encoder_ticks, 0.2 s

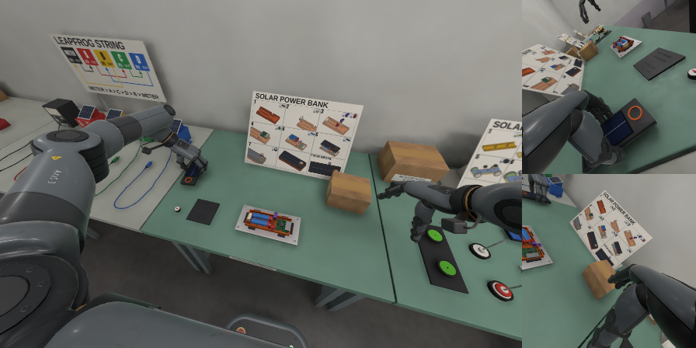R joints 107 118 -119 129 -92 38 -169, 437 -270 183, 0 0 -100, 94 34 0, 96, tips 17 -13 122, 29 106 123, 6 107 125, -18 107 121. L joints 66 59 -83 43 141 -75 -101, 602 410 25, 0 0 -100, -9 100 0, 53, tips 17 -11 124, 27 -80 125, 6 -80 125, -13 -42 58. Torso joints 640. Base. Camera 128 17 594, 66 14 -74, 21 -98 0
3264,3390,697,3520,1005,2478,126,96,17,-13,122,29,106,123,6,107,125,-18,107,121,2797,2723,1108,2539,3651,1191,895,53,17,-11,124,27,-80,125,6,-80,125,-13,-42,58,640,0,0,2048

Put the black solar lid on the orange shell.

3264,3390,697,3520,1005,2477,125,96,17,-13,122,29,106,124,6,107,125,-18,107,121,2804,2736,1108,2556,3650,1190,905,38,18,-28,122,26,-72,124,6,-72,123,-13,-42,57,640,0,0,2048
